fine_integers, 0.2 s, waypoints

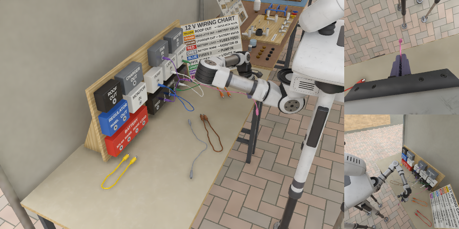R 460 -248 84, -29 2 -96, 6 100 0, 3. Base. Camera 145 1166 1051, 39 -69 -61, -88 -46 -4
46034,-24800,8435,-891,-28477,-131,315,0,0,0

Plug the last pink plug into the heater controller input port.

46202,-24534,10729,-1252,-28291,-219,39,-7,3,1
